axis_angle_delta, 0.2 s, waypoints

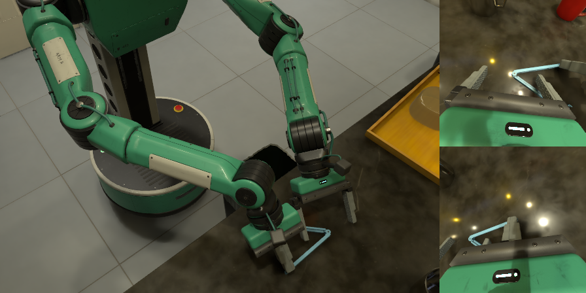R 920 -158 24, 58 3 -82, -18 -97 -16, 0. L 912 -23 20, 69 -22 -69, -31 -95 0, 110. Camera 1056 -451 801, -47 38 -79, 63 78 0

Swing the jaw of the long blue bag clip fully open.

right position: 0.1 0.0 -0.4; rotation: -0.30 0.95 -0.03 0.2; gripper: 0.0
left position: -1.2 1.2 -0.2; rotation: 0.29 0.96 0.00 2.8
